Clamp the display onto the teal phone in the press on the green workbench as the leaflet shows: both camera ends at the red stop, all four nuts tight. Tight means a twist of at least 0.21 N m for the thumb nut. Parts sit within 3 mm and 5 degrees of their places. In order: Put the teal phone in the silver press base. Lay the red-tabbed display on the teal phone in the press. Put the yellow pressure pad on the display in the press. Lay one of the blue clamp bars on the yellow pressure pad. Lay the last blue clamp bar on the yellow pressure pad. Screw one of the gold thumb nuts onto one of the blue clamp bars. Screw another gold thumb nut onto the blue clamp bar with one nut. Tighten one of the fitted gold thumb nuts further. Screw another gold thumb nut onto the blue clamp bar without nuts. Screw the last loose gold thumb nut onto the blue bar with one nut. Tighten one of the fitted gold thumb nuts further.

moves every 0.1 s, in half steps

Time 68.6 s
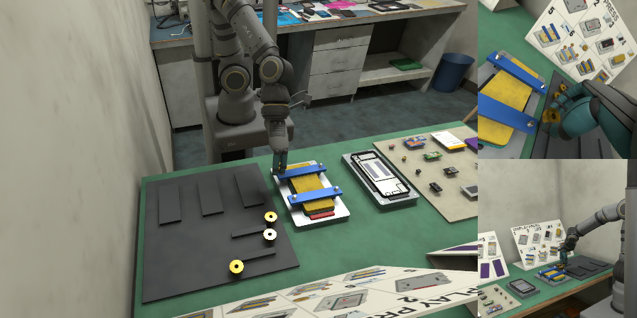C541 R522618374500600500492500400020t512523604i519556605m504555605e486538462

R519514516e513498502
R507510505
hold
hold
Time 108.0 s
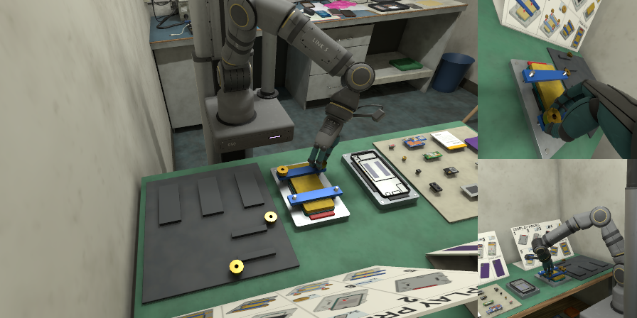C541 R550624381500600500426500432019t509523604i518555605m503555605e506546440

R497500500500510500500
R497500500500510500500t513529488
R497500500500510500500
R497500500500508500500
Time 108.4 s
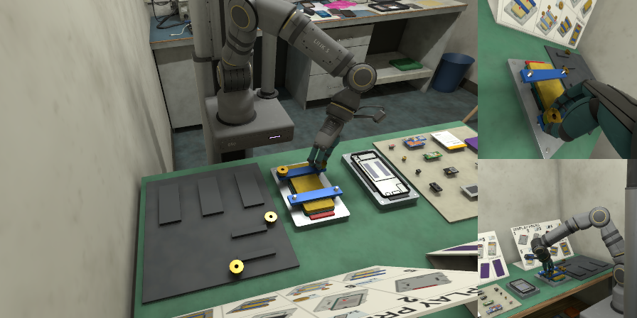C541 R550624381500600500424500436019t510523604i518555605m503555605e507546439

R497498500500508500500
R497498500500508500500
R497500500500510500500
R499500498500500500500t513529487
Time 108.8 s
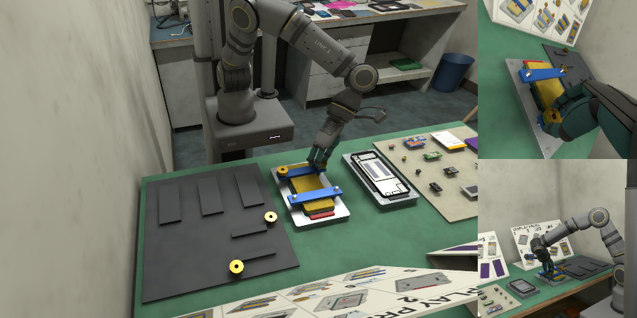C541 R550624381500600500421500438019t510523604i518555605m503555605e507547438

hold
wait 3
R499498498t511524491i499485495m500492497
R499496498t505509498i500494499m500497499
Rt500499500i500501500m500501500
